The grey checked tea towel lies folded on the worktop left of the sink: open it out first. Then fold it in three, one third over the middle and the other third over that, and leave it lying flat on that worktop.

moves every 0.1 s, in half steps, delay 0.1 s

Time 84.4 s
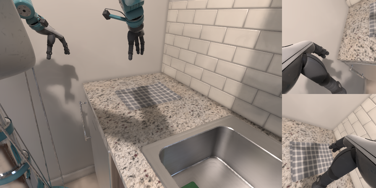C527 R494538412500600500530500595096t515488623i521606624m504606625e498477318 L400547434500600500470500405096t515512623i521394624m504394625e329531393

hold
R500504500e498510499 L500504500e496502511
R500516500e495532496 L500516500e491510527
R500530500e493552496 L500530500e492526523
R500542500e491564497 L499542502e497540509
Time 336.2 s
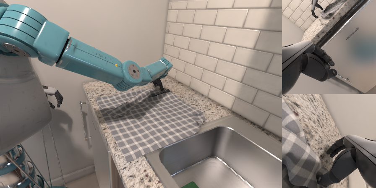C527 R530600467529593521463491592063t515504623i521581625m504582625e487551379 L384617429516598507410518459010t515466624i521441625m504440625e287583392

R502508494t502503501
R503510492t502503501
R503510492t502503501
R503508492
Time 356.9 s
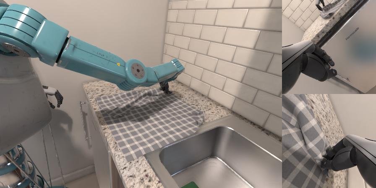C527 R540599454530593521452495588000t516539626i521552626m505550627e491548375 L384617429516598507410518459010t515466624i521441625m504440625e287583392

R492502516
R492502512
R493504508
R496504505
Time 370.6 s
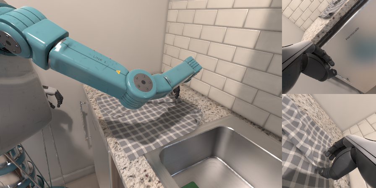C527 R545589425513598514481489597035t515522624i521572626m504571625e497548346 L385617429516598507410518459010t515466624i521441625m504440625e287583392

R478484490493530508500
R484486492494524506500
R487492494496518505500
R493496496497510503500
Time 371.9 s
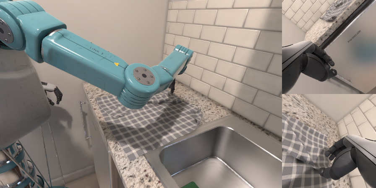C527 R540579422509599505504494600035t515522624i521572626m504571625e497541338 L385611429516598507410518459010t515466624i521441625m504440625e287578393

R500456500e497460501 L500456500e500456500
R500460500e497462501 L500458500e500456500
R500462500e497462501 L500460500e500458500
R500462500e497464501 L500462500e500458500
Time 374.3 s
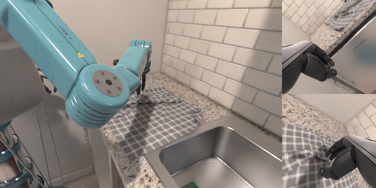C527 R497576403501600501517499599035t515522624i521572626m504571625e480535310 L385594429516598507410518459010t515466624i521441625m504440625e287559393

R418538466499508502500
R431534473
R451526482498504499500
R468516487
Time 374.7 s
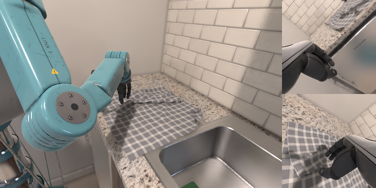C527 R481584396500600501521499598035t515522624i521572626m504571625e466542302 L384594429516598507410518459010t515466624i521441625m504440625e287559393

hold
hold
hold
R500508500499508502500
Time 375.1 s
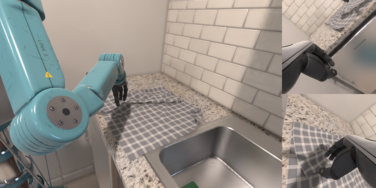C527 R479585395501600500522500598035t515522624i521572626m504571625e463543300 L385594429516598507410518459010t515466624i521441625m504440625e287559393

R497516501499518502500
R495524503500526500500
R497530503500534500500
R497534503500538500500
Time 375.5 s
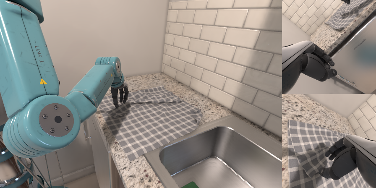C527 R478589395500600500536500593035t515522624i521572626m504571625e458547302 L385594429516598507410518459010t515466624i521441625m504440625e287559393

R495532503500536500500
R495526503500530500500
R497520501500522500500
hold
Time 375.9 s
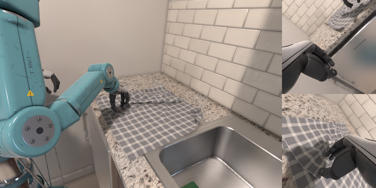C527 R477595396499600500557501582035t515522624i521572626m504571625e445554306 L384594429516598507410518459010t515466624i521441625m504440625e287559393

hold
R500500500500500500500
hold
R500502500
R500506500500504500500
R498510499500506500500
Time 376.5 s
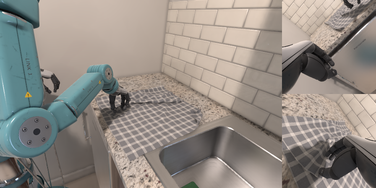C527 R477596396499600500560501580035t515522624i521572626m504571625e443555307 L385594429516598507410518459010t515466624i521441625m504440625e287559393

R498512499500506500500
R500510500
R500508500
R500506500
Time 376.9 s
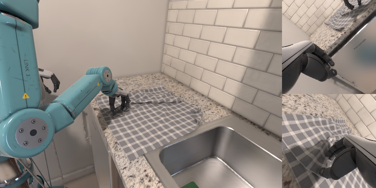C527 R477598396499600500562501578035t515522624i521572626m504571625e440556307 L384594429516598507410518459010t515466624i521441625m504440625e287559393

R500506500
R500506500
R500506500
R500504500
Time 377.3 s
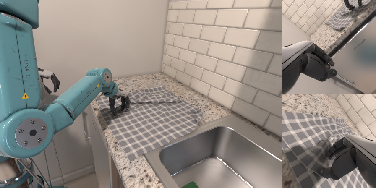C527 R477600396499600500563501578035t515522624i521572626m504571625e440556308 L385594429516598507410518459010t515466624i521441625m504440625e287559393

R500502500
hold
hold
R500502500
R500504500
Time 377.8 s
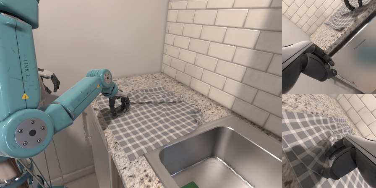C527 R477600396499600500562501578035t515522624i521572626m504571625e440556308 L385594429516598507410518459010t515466624i521441625m504440625e287559393

R500504500
R500504500
hold
R500506500498500499500i500500499
hold
Rm500501501
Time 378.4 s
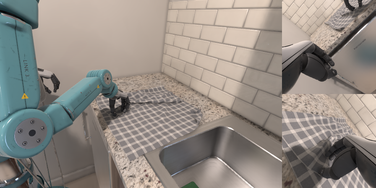C527 R477601396500600500562500578034t515522624i521571625m504571625e440556308 L384594429516598507410518459010t515466624i521441625m504440625e287559393

Rt500501501
Rt500503500m501500500
Rt500507499i500497500m500498500
R501504498500500500500t501515497i500491499m500495499
R501504498503500499500t502523493i500485497m500492498
Rt502526491i499483495m500490497
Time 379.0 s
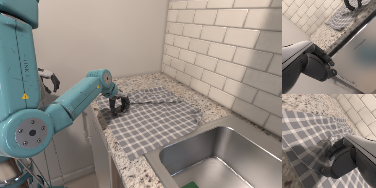C527 R477601396500600500562500578026t516528623i521568625m504569625e440556308 L384594429516598507410518459010t515466624i521441625m504440625e287559393

Rt502519493i499486496m500491498
Ri500489497m500493499
R500504500t502512495i500488496m500495499
Rt502513495i500487496m500495499
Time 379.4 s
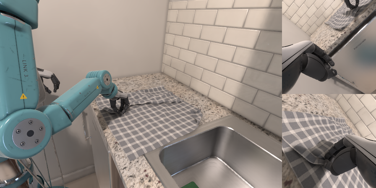C527 R477601396501600501563499578000t516544619i521559623m504558623e439556307 L384594429516598507410518459010t515466624i521441625m504440625e287559393

R498504499t502514494i499486495m500495499
Rt502515494i499485495m501494499
Rt502516493m501494498
Ri499484494
Rt502517492i498483493m500493497
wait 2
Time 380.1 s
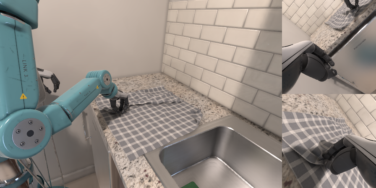C527 R477601396501600501563499578000t516544620i521558624m504556623e439556307 L384594429516598507410518459010t515466624i521441625m504440625e287559393

R501504498t503518492
R501504498
hold
Ri500482493m501493497
hold
Rm500492497
Rt503519491
Ri500482492
hold
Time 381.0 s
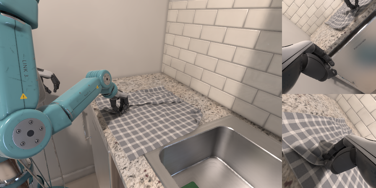C527 R477601396501600501563499578000t515544621i520558625m504555624e439556307 L384594429516598507410518459010t515466624i521441625m504440625e287559393

Ri499481492m501492496
hold
R500500500
R499496497500502500500
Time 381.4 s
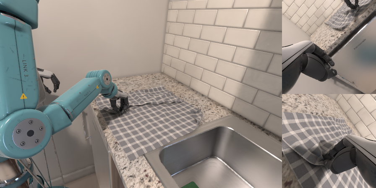C527 R477601396501600501563499578000t515545621i517558625m503554624e439556307 L384594429516598507410518459010t515466624i521441625m504440625e287559393

R498490493497504501500t504520491i503481492
R495480490497508501500
R491472489500514500500
R490476486500516500500
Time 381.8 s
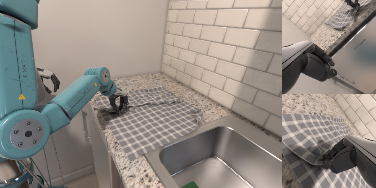C527 R476598394500600500566500575000t516545621i519558625m503554624e438556307 L385594429516598507410518459010t515466624i521441625m504440625e287559393

R490482486498516499500i501480491m501492496e489498496
R495490490498510499500
Rm501493497
R500500500i496486494m501493497
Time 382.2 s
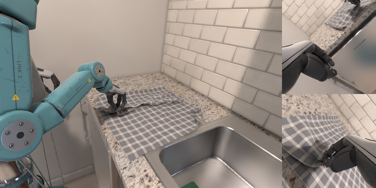C527 R475594392500600499573500569000t518548621i524552623m504553623e435556306 L385594429516598507410518459010t515466624i521441625m504440625e287559393

Rt501517491
hold
Rt501518491i497483492m501492497
hold
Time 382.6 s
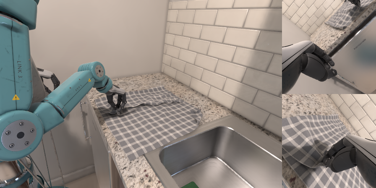C527 R475594392500600499573500569000t517548621i521555625m504553624e435556307 L385594429516598507410518459010t515466624i521441625m504440625e287559393

hold
hold
hold
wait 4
R492500491500510500500e496496492
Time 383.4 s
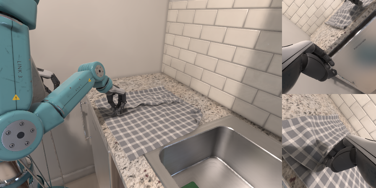C527 R475594392500600499572500569000t517547621i518555625m504552624e435556307 L385594429516598507410518459010t515466624i521441625m504440625e287559393

R483500482502518501500e491492484
R475504479502522501500e485492482
R475512479500524500500e481494487
R480518485500522500500e482496492
